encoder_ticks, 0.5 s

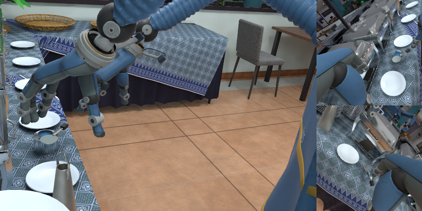R joints 120 28 33 87 -35 -16 -44, 805 -207 165, 18 -10 -98, 54 84 1, 110, tips 27 -17 196, 27 167 197, 10 70 120, -18 65 106. L joints 150 -14 4 109 31 -4 -16, 712 145 276, 0 0 -100, -100 0 0, 154, tips 26 17 196, 37 -167 198, 7 -168 200, -22 -169 194. Torso joints 254. Camera 251 788 690, 29 -86 -41, -93 -36 10
3414,2363,2419,3036,1647,1864,1548,110,27,-17,196,27,167,197,10,70,120,-18,65,106,3756,1884,2094,3288,2405,2007,1860,154,26,17,196,37,-167,198,7,-168,200,-22,-169,194,254

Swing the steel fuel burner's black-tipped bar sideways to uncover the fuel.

3479,2424,2395,3095,1638,1832,1536,110,27,-18,196,27,167,197,10,70,120,-18,65,107,3756,1883,2094,3289,2405,2008,1860,154,26,17,196,37,-167,198,7,-168,200,-22,-169,194,254
